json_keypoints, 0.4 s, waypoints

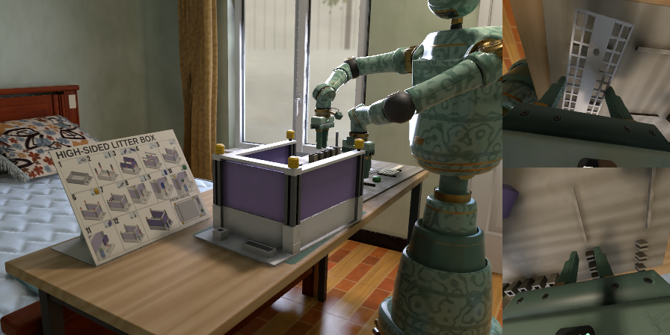R 412 -300 913, 1 0 -100, 74 67 1, 30. L 344 -72 852, 1 0 -100, 59 -81 0, 71. Base. Camera 953 1498 1265, -13 -96 -23, -99 14 0
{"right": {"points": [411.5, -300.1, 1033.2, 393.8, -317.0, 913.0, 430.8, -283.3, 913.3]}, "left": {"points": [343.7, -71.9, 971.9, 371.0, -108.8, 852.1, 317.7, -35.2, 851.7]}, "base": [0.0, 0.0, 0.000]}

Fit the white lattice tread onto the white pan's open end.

{"left": {"points": [372.7, -35.6, 996.9, 380.1, -75.7, 877.1, 367.0, 4.1, 876.8]}}
